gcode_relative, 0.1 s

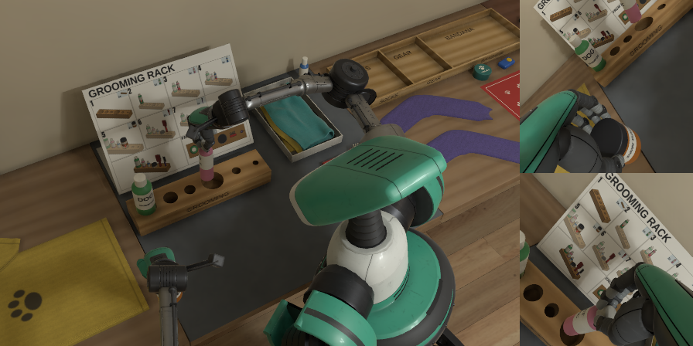R 545 -149 208, -1 0 -100, 94 -34 -1, 9, tips 15 34 124, 21 55 125, 4 62 126, -13 53 122, -28 55 110. L 430 178 138, 0 0 -100, -77 63 0, 50, tips 16 -17 124, 21 -81 125, 4 -82 125, -13 -75 122, -28 -77 110. Base. Camera -15 642 1272, 29 -57 -77, -88 -48 3

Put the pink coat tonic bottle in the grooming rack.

T1 G91 G1 X7.4 Y11.0 Z0.0 A-0.4 B-0.1 C-0.6 S0.0
T2 G91 G1 X0.0 Y0.0 Z0.0 A0.0 B0.0 C0.0 S34.8
